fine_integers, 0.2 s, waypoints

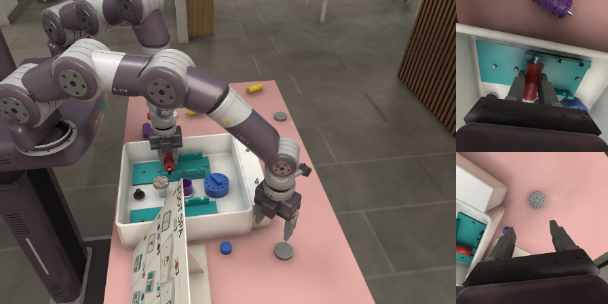R 566 -347 914, 0 0 -100, 71 -71 0, 70. L 310 -5 848, 0 5 -100, 100 1 0, 30. Base. Camera 383 -887 1637, 10 75 -66, 99 -13 0
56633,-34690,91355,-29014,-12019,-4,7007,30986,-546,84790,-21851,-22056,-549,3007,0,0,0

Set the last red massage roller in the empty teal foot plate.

56621,-34678,91369,-29026,-12036,-28,7007,30958,-567,84701,-21809,-22016,-560,2518,-15,-5,-4
